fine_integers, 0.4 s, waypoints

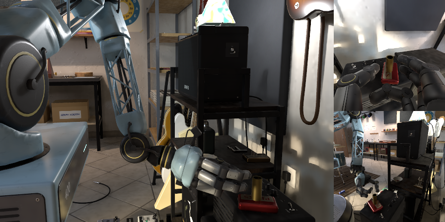R 545 212 84, 91 -33 -26, -34 -94 0, 51, tips 0 -38 176, 30 30 178, 0 36 178, -30 -25 119. Camera 251 -440 382, 16 97 -17, 99 -17 -1
54535,21178,8392,23042,-4085,17685,5133,0,-3822,17574,3034,3028,17766,0,3641,17795,-3034,-2499,11917

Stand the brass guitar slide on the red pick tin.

47670,23838,9059,23013,-4105,17685,5141,0,-3790,17571,3034,3010,17762,0,3647,17759,-3034,-2517,11946
